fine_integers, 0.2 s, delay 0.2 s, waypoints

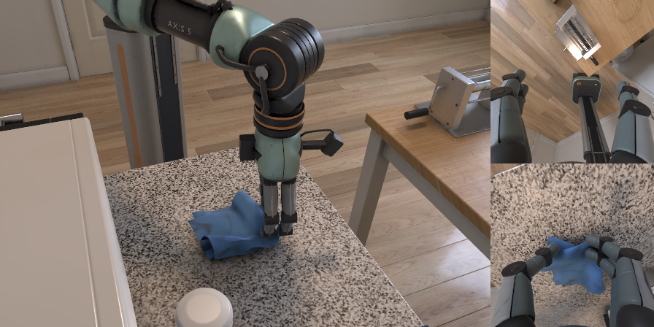R 442 -502 32, 0 -1 -100, 54 -84 1, 37, tips 0 -28 145, 12 27 147, -12 27 147. L 657 237 291, 0 0 -100, 0 -100 0, 126, tips 0 75 145, 12 -74 147, -12 -74 147. Camera 580 -924 474, -31 72 -63, 91 41 2
44211,-50249,3167,30049,8716,-27,3745,0,-2767,14534,1151,2701,14673,-1152,2674,14694,65677,23702,29131,-31394,-6,29,12610,0,7515,14544,1151,-7410,14652,-1152,-7410,14652

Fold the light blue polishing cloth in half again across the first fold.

43959,-50114,1481,29820,9311,102,4494,0,-3104,14541,1152,3017,14682,-1152,3154,14675,65614,23661,29142,-31404,-4,18,12610,0,7516,14543,1152,-7410,14652,-1152,-7410,14652
